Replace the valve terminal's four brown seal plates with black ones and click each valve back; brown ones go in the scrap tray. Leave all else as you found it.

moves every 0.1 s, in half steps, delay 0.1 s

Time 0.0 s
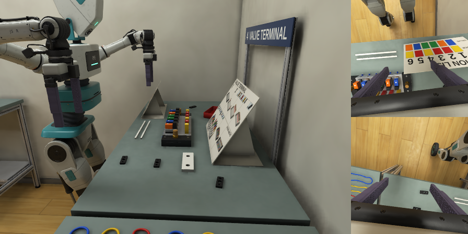C519 R413560423500600500502500600128e340498438 L462562585500600500502500600128e433496655

hold
B500500497
B500500488
B500500475
R498500498 L500500498 B500500463
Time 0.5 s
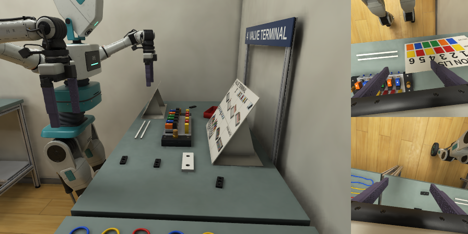C519 R410560422500600500505500600128e338498438 L463562583500600500504500600128e435496654

B500500453
L499500498 B500500445
R498500501 B500500437
R497500499 B500500431
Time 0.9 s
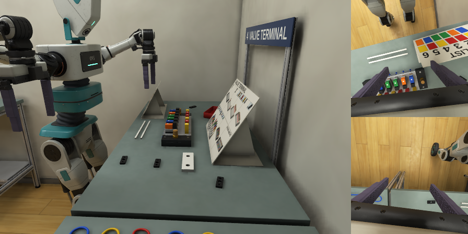C519 R387560415500600500520500598128e320498441 L464562566500600500520500598128e446496641

B500500427
B500500426
B500500426
B500500428
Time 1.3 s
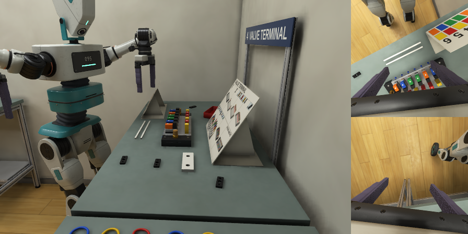C519 R351560411500600500542500591128e293498452 L461562541500600500541500591128e461496619

B500500432
B500500438
B500500446
B500500455
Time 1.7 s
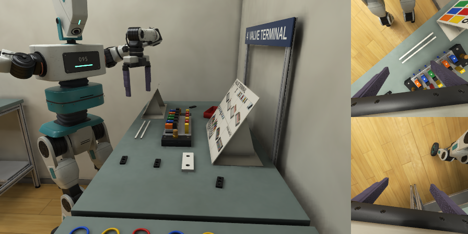C519 R320560415500600500559500581128e270498468 L454562519500600500559500581128e469496595

R503500500 B500500466
B500500477
L502500501 B500500489
R503500500 B503500503
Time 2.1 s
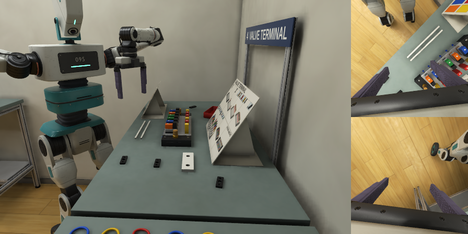C519 R306560419500600500567500575128e260498477 L449562510500600500567500575128e472496582

L502500501 B511500518
B521501534
R505502497 L506502499 B530501547
B537502558
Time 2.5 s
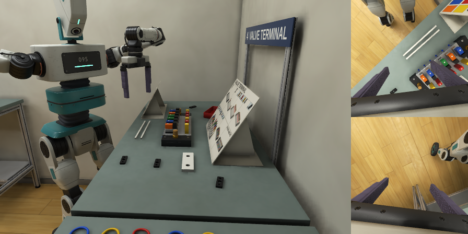C519 R322560412500600500561500579128e268498470 L457561513500600500561500579128e475496585

R503500500 B542502565
B543503568
R503500500 B543503568
B540502564
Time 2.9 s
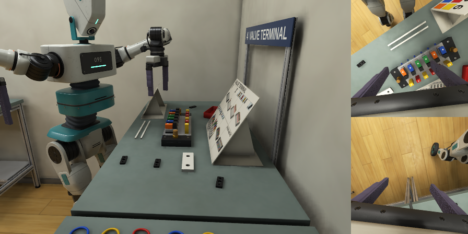C519 R369560397500600500544500590128e303498444 L481562525500600500544500590128e483496598

B535502556
B528502544
R496498502 B519501531
R496498500 B509500516
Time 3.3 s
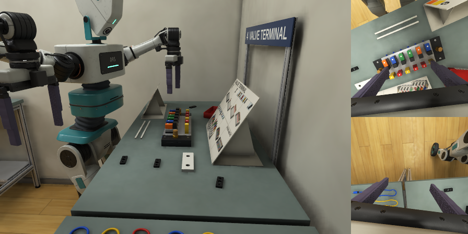C519 R408560393499600500529500596128e339498427 L498562537500600500529500596128e488496611

R493500499 L496498497
hold
hold
hold
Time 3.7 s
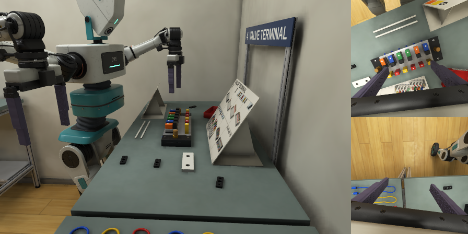C519 R411560393500600500527500596128e344498426 L499561538500600500527500596128e489496612

hold
hold
R500500500500500500460 L499502498500496500460
R500500500500500500460 L497518484500480500460
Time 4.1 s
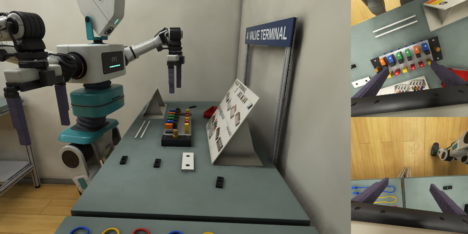C519 R411560393500600500527500596128e343498426 L499562538500600500527500596128e489496612

R500500500500500500460 L493534472500462500460
R500500500500500500460 L492538469500444500460
R500500500500500500478 L493534470500430500478
L493532472500426500500e500494471
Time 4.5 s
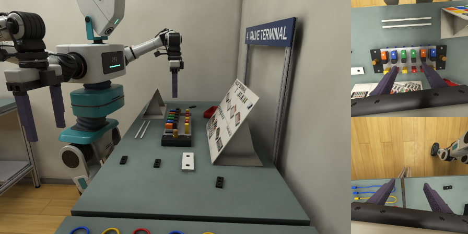C519 R411560393500600500527500596088e343498426 L498568532500600500493500600072e490497608

L493532472500426500500
L493532472500424500500
L493532472498424501500
L493532472497426499500
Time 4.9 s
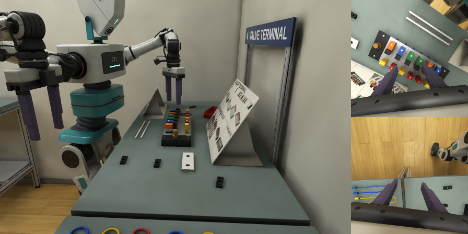C519 R411560393500600500527500596073e343498426 L496576526500600501439499579073e490497600

L493532472499426498500e496496469
L493532472500426500500e494494465
L493532472500428500500
L493534470499442498500
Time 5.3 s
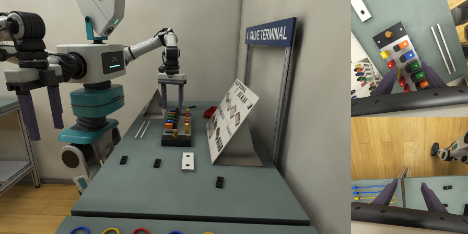C519 R411560393500600500527500596073e343498426 L495583520500600501406499533073e489497593

L493534472499460498500
L496520482498480501500
hold
hold
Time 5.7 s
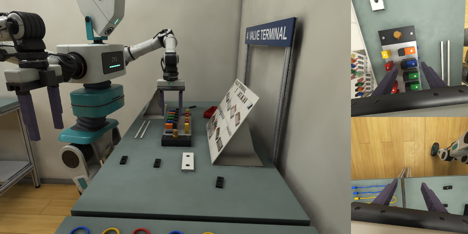C519 R411560393500600500527500596073e343498426 L494589515500600500400499508073e489498586

hold
hold
L502528499
L502556499
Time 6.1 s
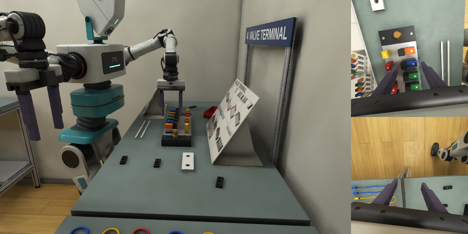C519 R411560393500600500527500596073e343498426 L494589515500600500400500508073e489498587

L502562499
L502552499
L500534500
L500518500
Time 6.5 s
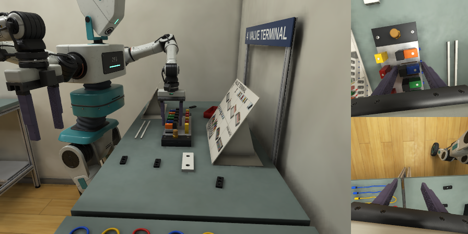C519 R411560393500600500527500596073e343498426 L494602515499600500400499509073e491505584

hold
hold
L500500500500500500473
hold
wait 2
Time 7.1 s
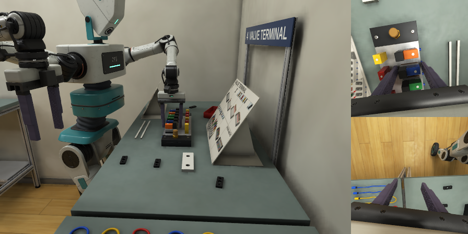C519 R411560393500600500527500596073e343498426 L494603515500600500400500509073e491506584

hold
hold
L500500500
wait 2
R521516517500490500500 L500486500
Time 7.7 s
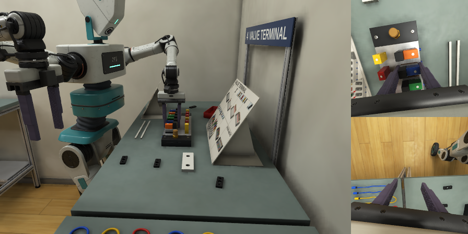C519 R411560393500600500527500596073e343498426 L494603515499600500400499509056e491506584

R545530534500478500500 L501468502
R557536541500456500500 L503450505
R557538541500436500500 L504436514
R552534539500426500500 L507430534e491456542
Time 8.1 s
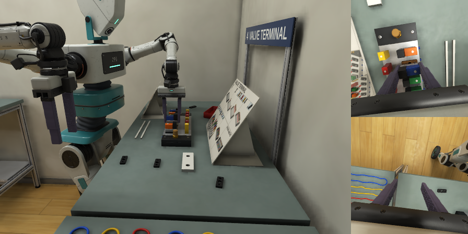C519 R421567401500600500502500600073e348501422 L495595516500600500400500508056e490503586

R546530536502424499500 L512436558
R543528535502426499500 L519456586
R545528534499426498500 L527478607
R545528534499424498500 L529498617
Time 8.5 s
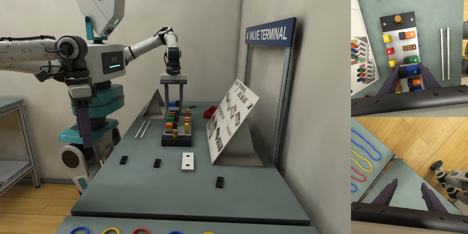C519 R431573409500600500447499585073e356510415 L498583531500600499400500509056e489495600

R543530535500424500500 L529510621
R544530532500426500500 L529516621e477510604
R544530532500426500500 L529516621e469512599
R544528532500426500500 L528518620e466522596
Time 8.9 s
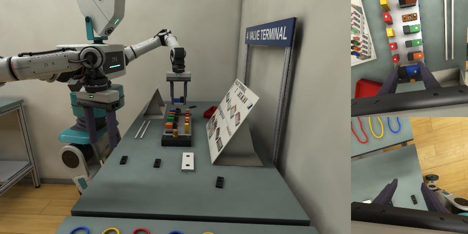C519 R441580416500600500409500541073e366522410 L505585558500600499400500509056e486497625

R543528535500426500500 L527526618e464532588
R545528534499424498500 L528540611e464550583
R544530532499424498500 L526554601e467556571
R544530532500426500500 L520572579e478548546
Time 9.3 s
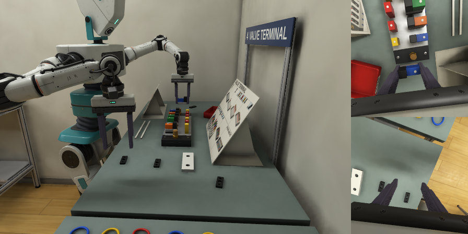C519 R451586424500600500401500483073e378535408 L511593583499600499400499509056e478505646

R544530532500426500500 L512584554e488552530
R544530532500424500500 L507578530
R545528534500424500500e551522509 L503560512
R542530533500426500500e545510507 L501538502
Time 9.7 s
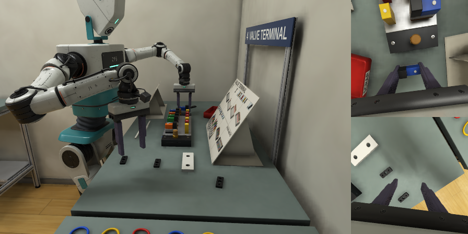C519 R461593431499600500427500432073e390545410 L513610594499600500400499509056e475516653

R545530534501426497500e545512510 L500520500499500498516
R552534539501426497500
R559538545499432498500 L500502500
R555536540500454500500e554516521
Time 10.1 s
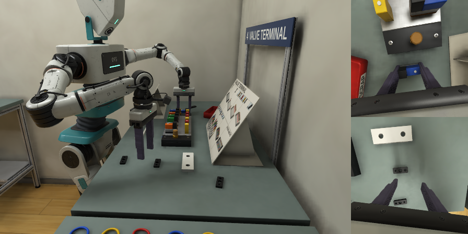C519 R472601439499600500476500403073e402549413 L513614594500600500400500509056e475518653

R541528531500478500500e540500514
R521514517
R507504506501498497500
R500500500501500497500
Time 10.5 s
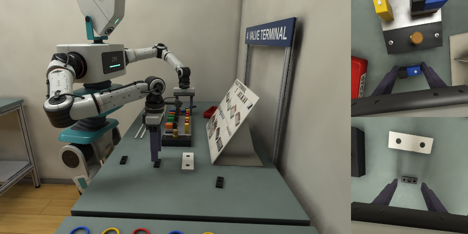C519 R479606445499600500492500400073e412551416 L513614594500600500400500509072e476518652

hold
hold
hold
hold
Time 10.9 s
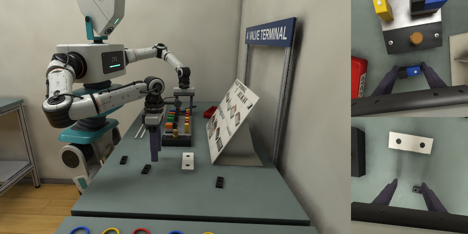C519 R479606445500600500492500400073e411551416 L513614594500600500400500509072e476518652

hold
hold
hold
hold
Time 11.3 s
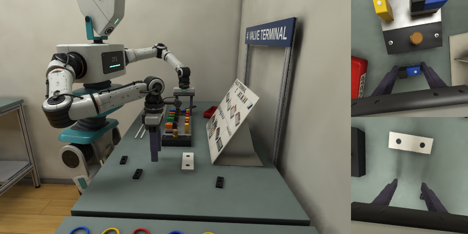C519 R479606445500600500492500400073e411551416 L513614594500600500400500509072e476518652

R483500479500502500500 L500468500
R463500455500504500500 L498436496
R446500437500506500500 L493420481
R438500430500506500500 L491420462
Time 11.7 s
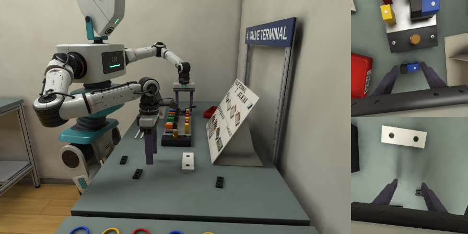C519 R474606438500600500489500401073e406550414 L513605593500600499400500509072e474516654

R449500440500504500500 L486430434
R464500457 L477444409e538460440
R483500477501502502500 L473460393e544460421
R495500494 L473472387e545468412
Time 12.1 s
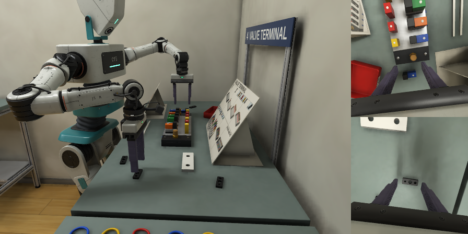C519 R464605427500600500487500401073e391544410 L509590577500600500400500509072e478508646

L474480384e542476407
L471482383e536478399
L471484383
L473484382
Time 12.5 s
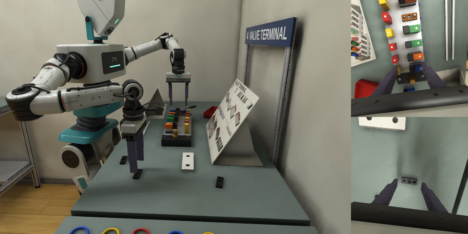C519 R464605427500600500486500401073e391543410 L503585551500600501400500509072e488502625

L473492382
L473504387
L476526403
L482546420e502522420
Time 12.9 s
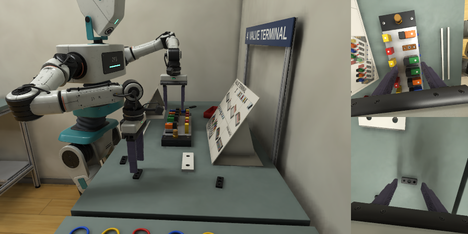C519 R464605426500600500486500401073e391544410 L496585525500600501400500509072e491501601

L488562448e501528442
L493570472
L499566489
L501552497
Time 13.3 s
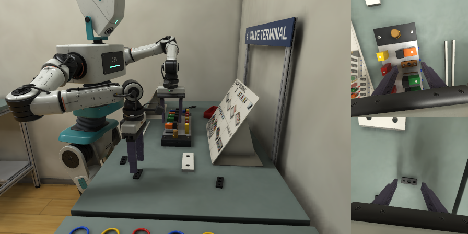C519 R464605426500600500486500401073e391544410 L494599515500600500400499509072e492508587

L503534501
L501518502500500500473
L500506500
L500502500
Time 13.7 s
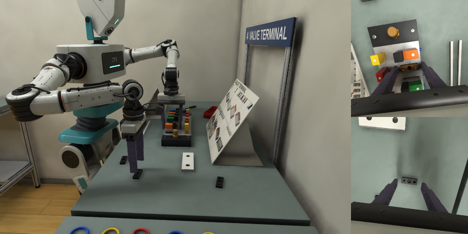C519 R464605427500600500486500401073e391544410 L494605515500600500400500509071e493512586

hold
hold
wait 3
R500518500 L500486500
R500534500 L500468500
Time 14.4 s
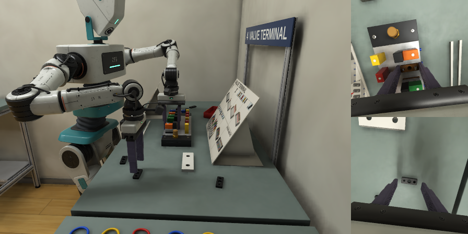C519 R464605426500600500486500401073e391544410 L494605515500600500400500509056e493512586

R498536501 L503448501
R501530502 L510436506
R501520502 L526434523499498498500
R500510500499500498473 L547440542501496497500
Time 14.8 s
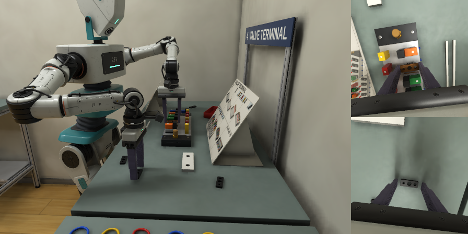C519 R463613427499600500486500401073e391546410 L495595516500600500400500509056e492507588

R500504500 L568462563501488497500
R500502500500500500500 L585484577500476496500e501490566
L592504582499464494500e500498564
L595516583497454493500e501508557
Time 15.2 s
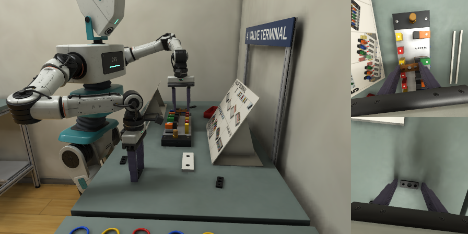C519 R463614427500600500486500401072e390546410 L509586528503600500400503498056e492503601

L595522583497450493500e499512554
L595520583497450495500
L593520584497450495500
L593520584497450493500
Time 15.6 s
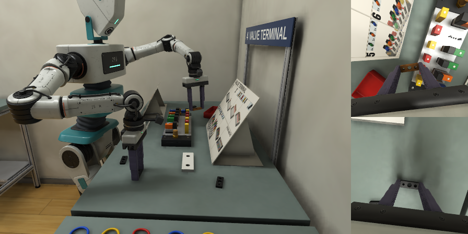C519 R464614427500600500486500401056e390546410 L530590547507600499408506462056e492506613

L592520582494450492500
L593520584495450494500
L595522583495450494500
L594526581494454492500
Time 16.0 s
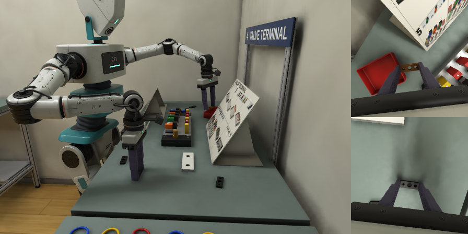C519 R463614427500600500486500401056e390546410 L551595566511599499429507429056e492511619

L590534577497468493500
L580542570497482495500
L556550548499492494500
L532550525
